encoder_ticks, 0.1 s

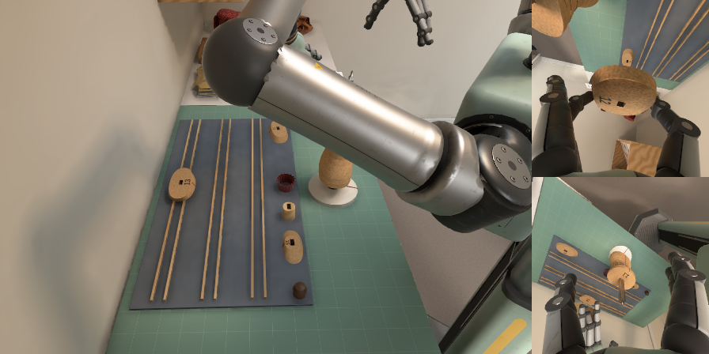R joints 167 35 -123 118 -82 60 -9, 369 -200 1254, -2 0 -100, -98 22 2, 126, tips 0 -76 145, 23 74 147, 0 74 147, -23 103 129. L joints 120 31 -97 104 -57 16 39, 562 -25 1163, 27 -50 -83, 75 65 -15, 77, tips 0 50 145, 23 -86 142, 0 -45 147, -23 -87 141. Torso joints 721. Base. Camera 85 694 1575, 45 -59 -67, -80 -60 0
3943,2446,644,3395,1120,2733,1950,126,0,-76,145,23,74,147,0,74,147,-23,103,129,3414,2395,943,3237,1405,2236,2490,77,0,50,145,23,-86,142,0,-45,147,-23,-87,141,721,0,0,2048

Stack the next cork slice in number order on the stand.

3943,2447,644,3396,1121,2731,1951,126,0,-76,145,23,73,147,0,74,147,-23,102,129,3464,2389,970,3256,1377,2278,2535,63,0,31,144,23,-89,140,0,-19,143,-23,-89,140,722,0,0,2048
